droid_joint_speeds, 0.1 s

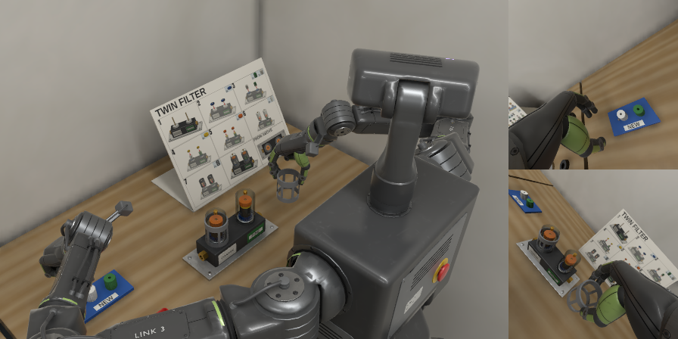R joints 45 67 -44 136 54 -77 45, 400 -226 997, 1 -1 -100, 96 27 0, 48, tips 16 15 125, 25 78 125, 6 78 125, -10 43 56, -22 42 51. L joints 86 63 -94 108 53 -64 65, 527 304 971, 0 0 -100, -99 -17 0, 47, tips 15 -16 124, 24 -78 125, 6 -77 125, -10 -40 66, -22 -39 60. Torso joints 456. Base. Camera -261 610 1862, 53 -57 -62, -73 -68 1

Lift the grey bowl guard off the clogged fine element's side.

[-0.68, 0.66, -0.10, -0.02, -0.25, 1.04, -0.16, 0.66, -0.001, -0.013, 0.001, 0.000, 0.000, 0.000, -0.003, 0.012, 0.010, 0.000, 0.000, 0.000, 0.000, 0.000, 0.000, 0.00, 0.00, 0.00, 0.00, 0.00, 0.00, 0.00, 0.51, 0.000, 0.000, 0.000, 0.000, 0.000, 0.000, 0.000, 0.000, 0.000, 0.000, 0.000, 0.000, 0.000, 0.000, 0.000, 0.000, 0.000, 0.000, 0.00]
